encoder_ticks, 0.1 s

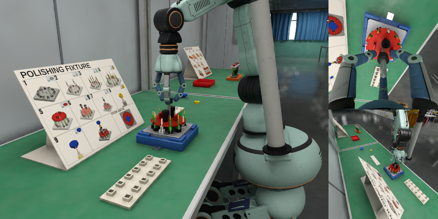R joints -54 -3 111 -11 65 -107, 241 287 148, 0 0 -100, -96 27 0, 36, tips 0 -26 147, 22 13 146, -23 13 147. Torso joints 102. Base. Camera -66 1028 347, 38 -88 -29, -92 -40 0
1437,2008,3313,1922,2790,834,36,0,-26,147,22,13,146,-23,13,147,102,0,0,2048

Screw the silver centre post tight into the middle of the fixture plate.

1434,2009,3313,1918,2791,532,34,0,-23,147,21,12,146,-20,12,147,102,0,0,2048
